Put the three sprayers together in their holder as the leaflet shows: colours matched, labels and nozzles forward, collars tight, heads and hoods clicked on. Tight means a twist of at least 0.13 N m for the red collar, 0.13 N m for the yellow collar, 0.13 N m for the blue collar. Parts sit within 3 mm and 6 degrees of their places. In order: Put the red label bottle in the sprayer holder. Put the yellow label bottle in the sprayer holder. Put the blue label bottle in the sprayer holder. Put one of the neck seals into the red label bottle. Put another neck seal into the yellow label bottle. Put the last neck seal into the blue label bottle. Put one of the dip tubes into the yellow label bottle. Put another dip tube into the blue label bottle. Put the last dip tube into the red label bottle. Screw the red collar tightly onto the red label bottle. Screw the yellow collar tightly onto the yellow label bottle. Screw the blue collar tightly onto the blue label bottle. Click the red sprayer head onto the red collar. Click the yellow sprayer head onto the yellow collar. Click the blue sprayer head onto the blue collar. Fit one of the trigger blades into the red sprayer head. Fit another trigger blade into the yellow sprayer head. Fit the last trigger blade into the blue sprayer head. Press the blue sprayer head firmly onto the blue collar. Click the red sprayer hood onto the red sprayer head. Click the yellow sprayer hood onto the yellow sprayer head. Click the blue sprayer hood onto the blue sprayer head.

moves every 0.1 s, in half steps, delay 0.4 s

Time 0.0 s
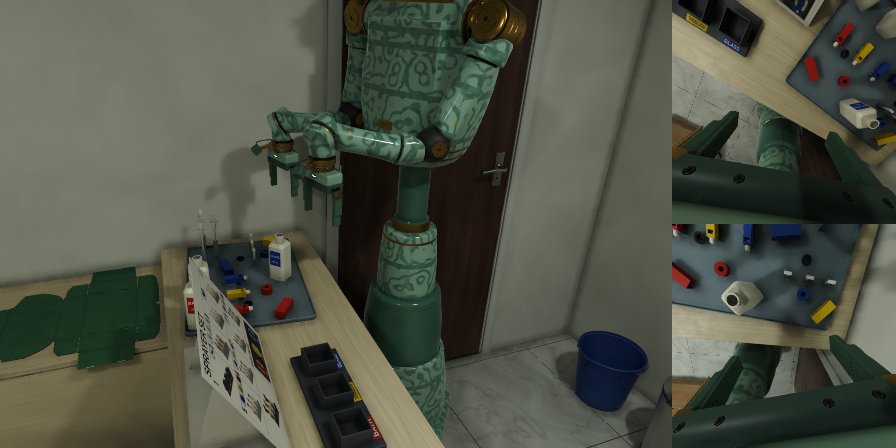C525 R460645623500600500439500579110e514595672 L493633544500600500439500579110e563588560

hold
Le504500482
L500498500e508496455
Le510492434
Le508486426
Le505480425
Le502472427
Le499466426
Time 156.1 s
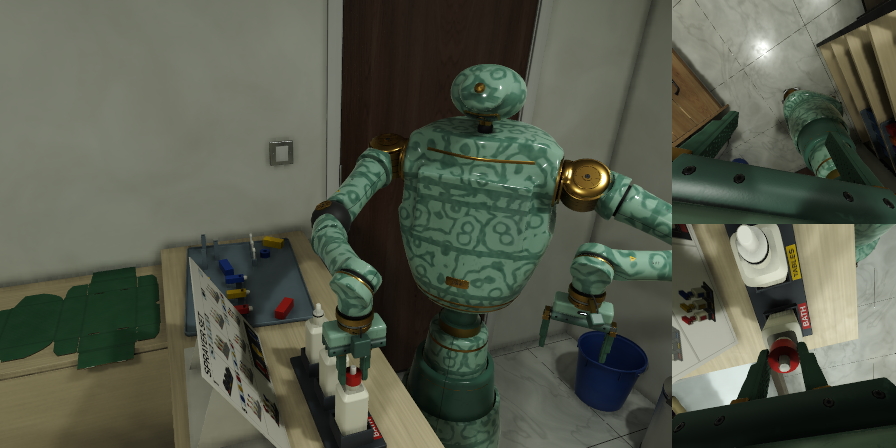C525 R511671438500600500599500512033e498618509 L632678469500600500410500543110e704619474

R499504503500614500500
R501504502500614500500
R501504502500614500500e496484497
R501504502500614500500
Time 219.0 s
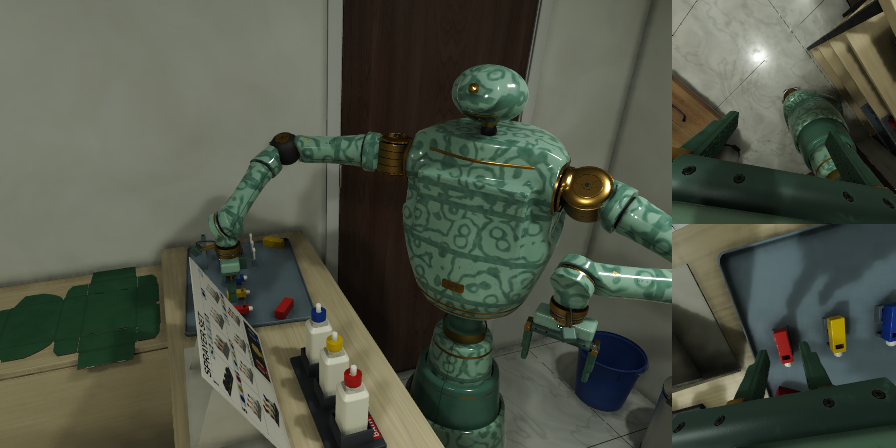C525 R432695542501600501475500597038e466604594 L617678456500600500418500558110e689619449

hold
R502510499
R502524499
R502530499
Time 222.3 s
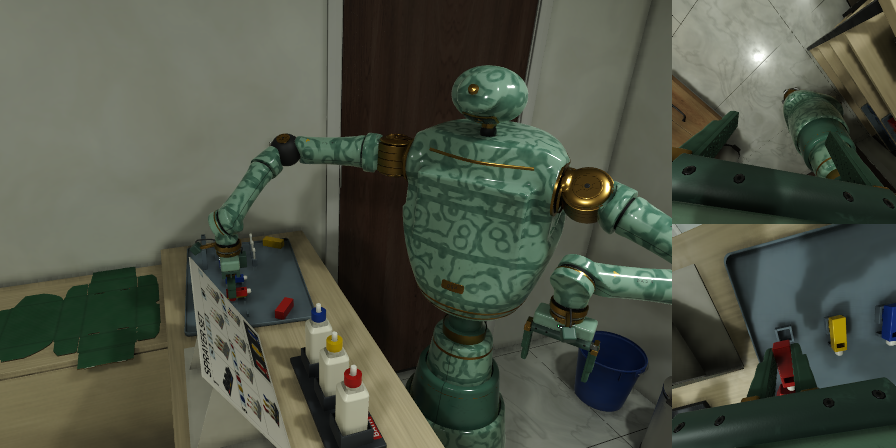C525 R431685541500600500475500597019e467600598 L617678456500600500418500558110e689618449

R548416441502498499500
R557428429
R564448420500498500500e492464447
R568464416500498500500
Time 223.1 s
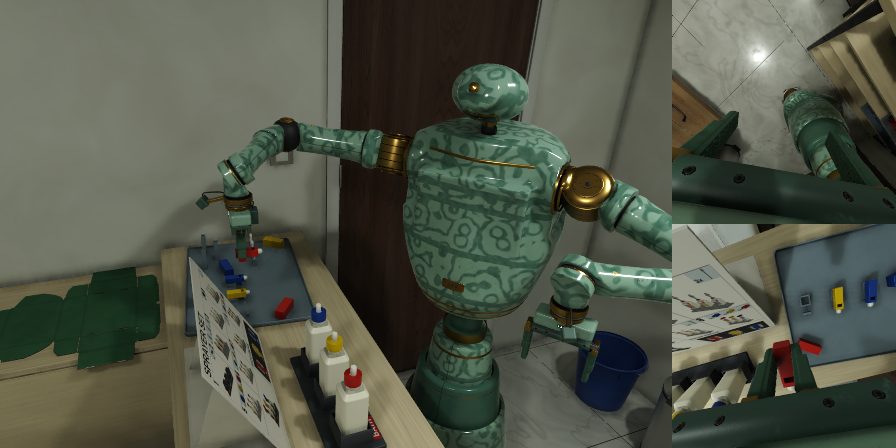C525 R446650523499600500473500596019e466589590 L617678456500600500418500558110e689619449

R572504405
R570504401497498499500
R573502402
R573502404497498499500
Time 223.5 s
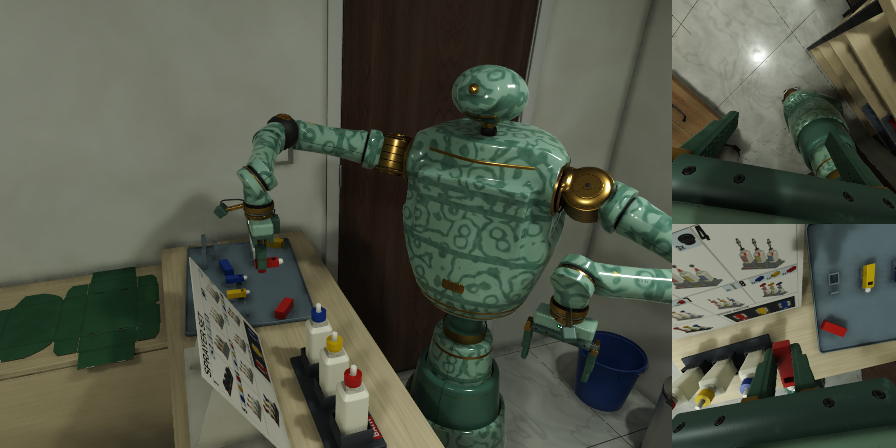C525 R462649503500600501471499596019e466585572 L617678456500600500418500558110e689619449

R570502406498498501500
R569504404498496501500
R570506406
R569508409
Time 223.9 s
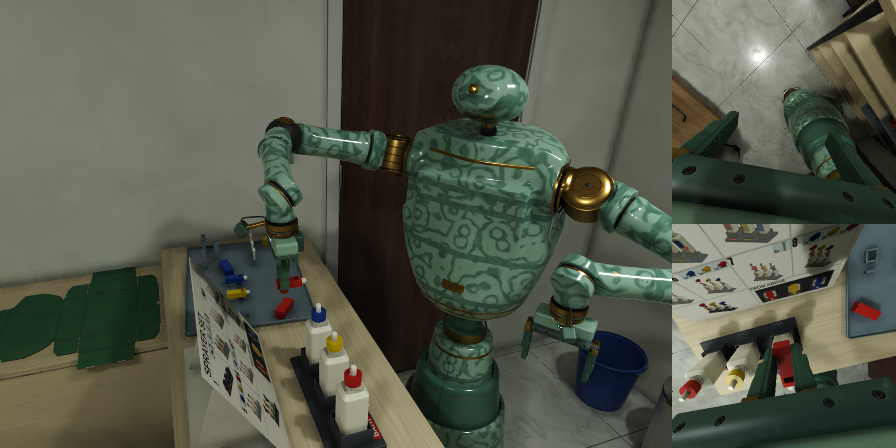C525 R477649483500600501471499596019e470583552 L617678456500600500418500558110e689619449

R569508409497498499500
R568504407
R563502414498498501500
R557504424498498501500
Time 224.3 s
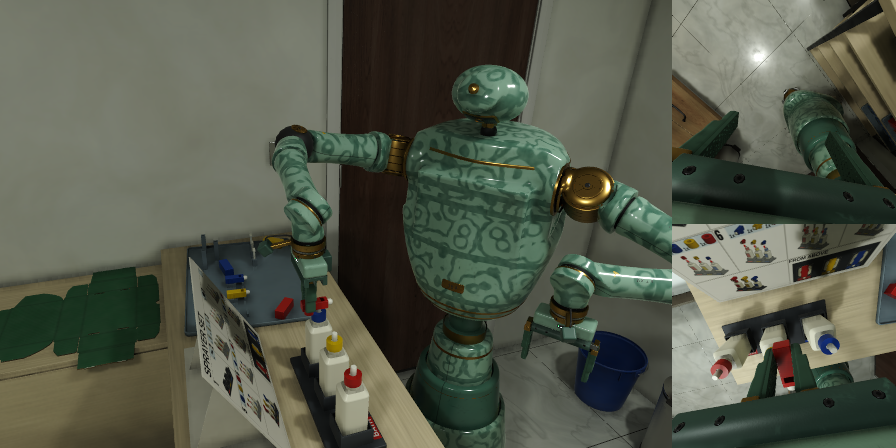C525 R493651461500600501469499595019e481584531 L617678456500600500418500558110e689619449

R541512444
R527522461
R512524480
R503522494
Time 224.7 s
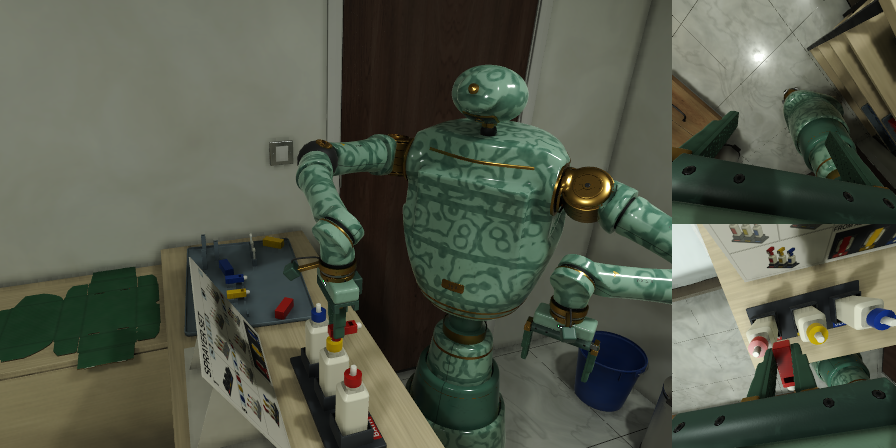C525 R506652445500600501467499595019e497588514 L617678456500600500418500558110e689619449

R499512498
R498504501
hold
hold
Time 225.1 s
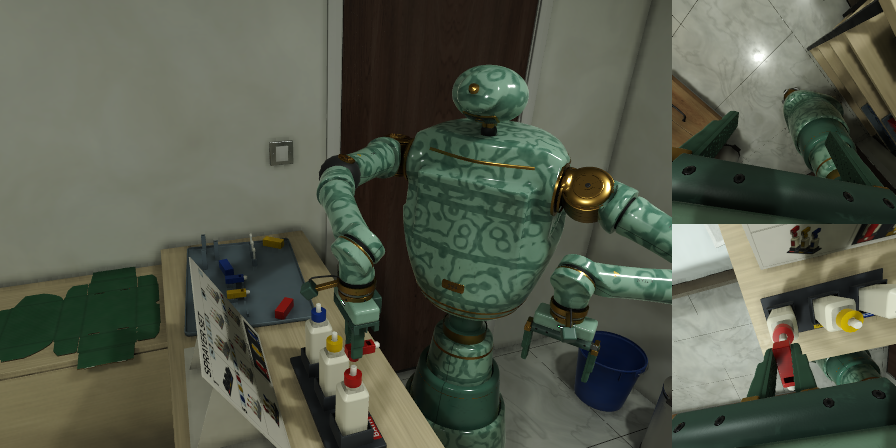C525 R511656438500600500467500595019e504593510 L617678456500600500418500558110e689619449

hold
hold
hold
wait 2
R502506504500498500500
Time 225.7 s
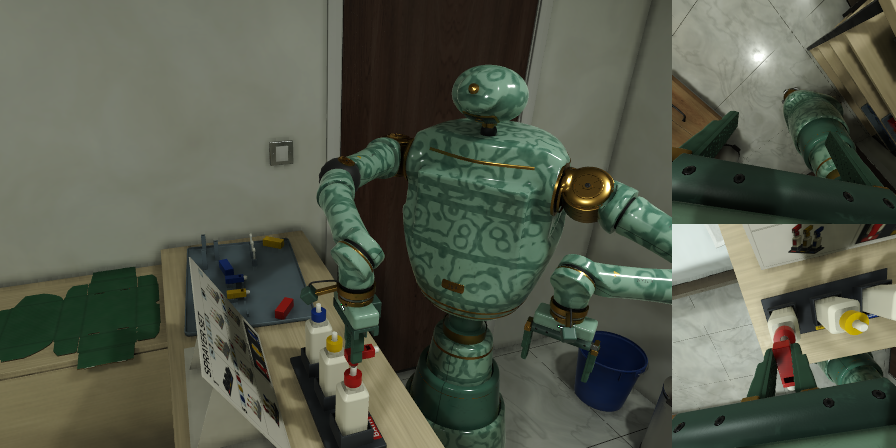C525 R511657438500600500467500594019e504593510 L617678456500600500418500558110e689619449

R502512504
R501512502
R500510500
R500508500
R498506501
R499504503
hold
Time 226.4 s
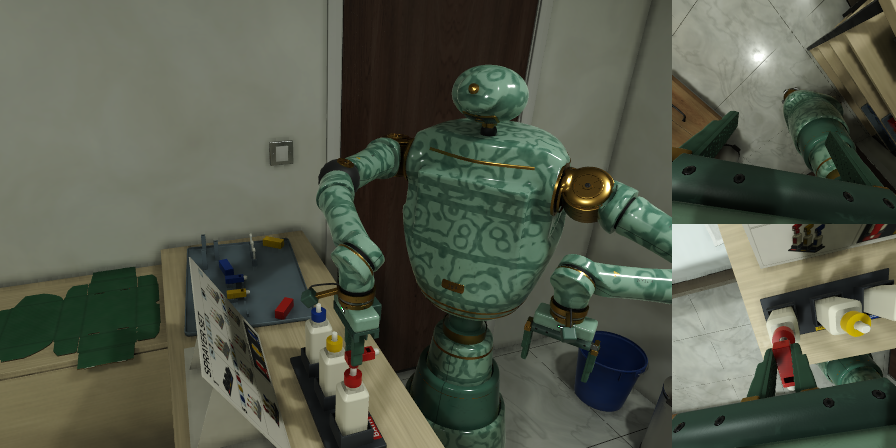C525 R511659438500600500466500594019e503595510 L617678456500600500418500558110e689619449

hold
R500498500
hold
hold
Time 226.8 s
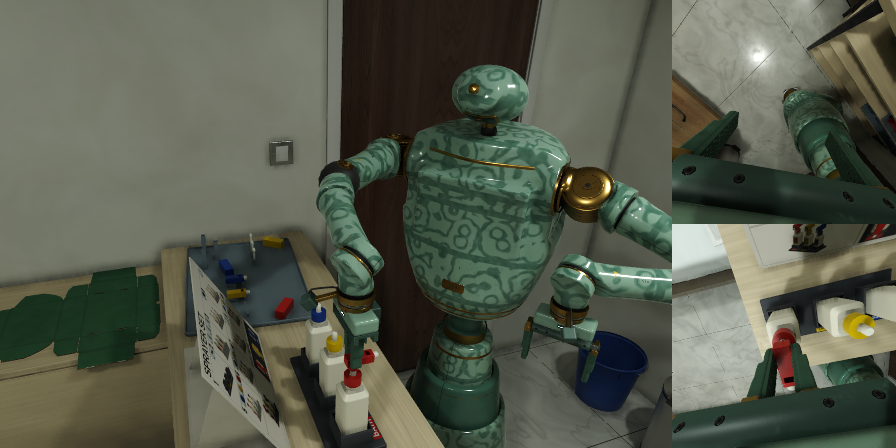C525 R511661439500600500466500594019e503595510 L617678456500600500418500558110e689619449

R501506502
R501512502
R501514502
R501512502
R498512501
R498510501e502498499
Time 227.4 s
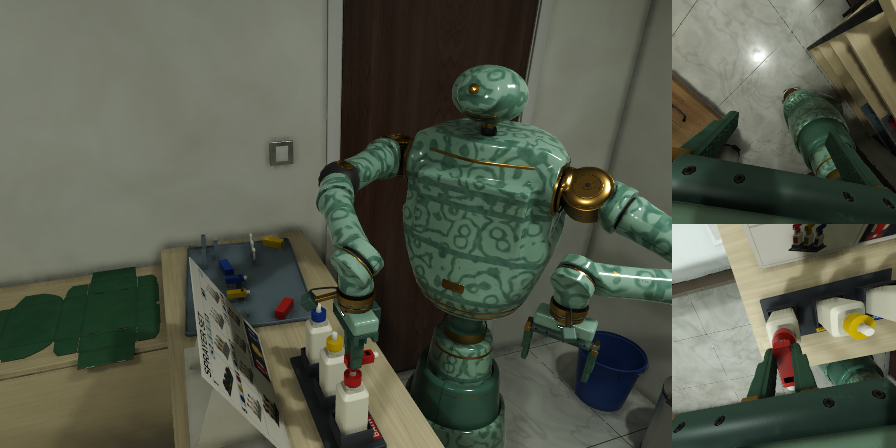C525 R511661439500600500466500594019e503596510 L617678456500600500418500558110e689619449

R498504501
R498496501
R498490501
R498486501
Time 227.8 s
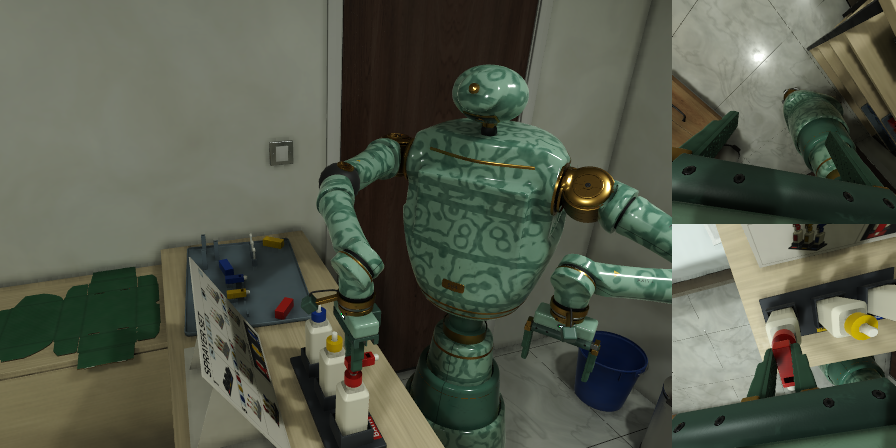C525 R511662439500600500466500594019e504596509 L617678456500600500418500558110e689619449

R501488502
hold
hold
hold
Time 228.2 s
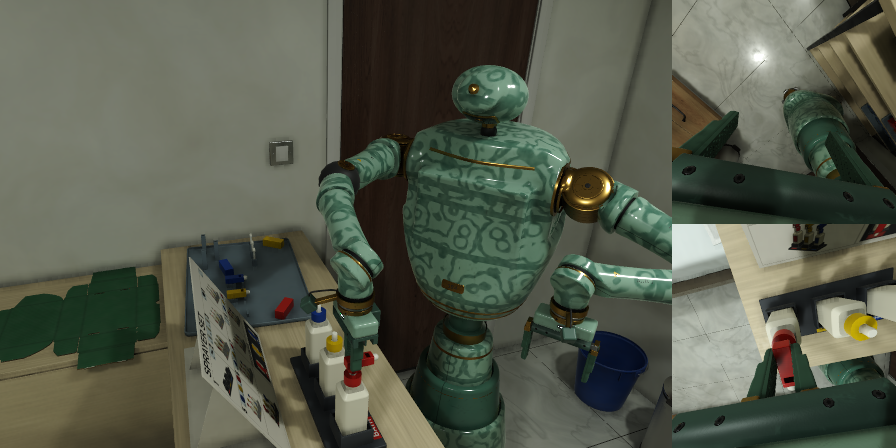C525 R511661439500600500466500594019e503595510 L617678456500600500418500558110e689619449

R500502500
R500508500
R500508500
R501506502500500500518
R501504502
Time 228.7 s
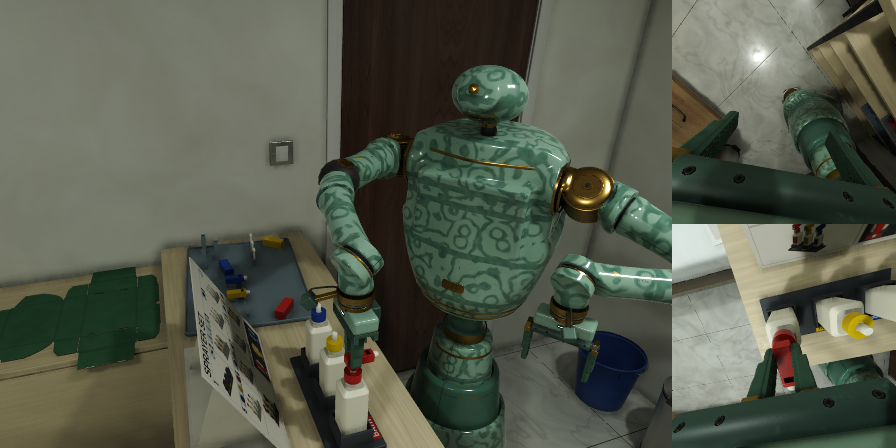C525 R511660439500600500466500594019e503594510 L617678456500600500418500558110e689619449

hold
hold
hold
hold
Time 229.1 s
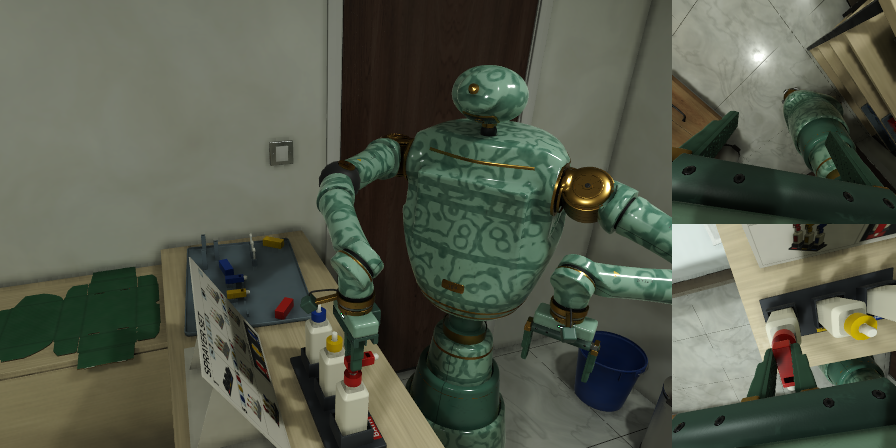C525 R511662439500600500466500594037e504595510 L617678456500600500418500558110e689619449

R500482500
R497462504
R490448515
R480448531500502500504
R465466553
